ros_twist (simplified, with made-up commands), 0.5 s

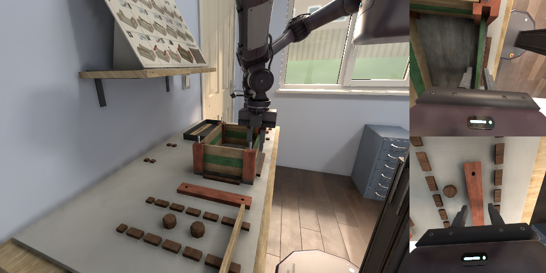R 471 -218 44, 0 0 -100, 9 -100 0, 48. L 367 117 75, 0 0 -100, -100 -9 0, 26. Camera 251 702 323, 43 -83 -34, -89 -45 -3

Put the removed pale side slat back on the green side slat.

right_twist: {linear: {x: 0.000, y: 0.000, z: 0.000}, angular: {x: 0.00, y: 0.00, z: 0.00}}
right_gripper: {position: 0.048}
left_twist: {linear: {x: -0.003, y: 0.020, z: 0.116}, angular: {x: 0.00, y: 0.00, z: 0.00}}
left_gripper: {position: 0.026}
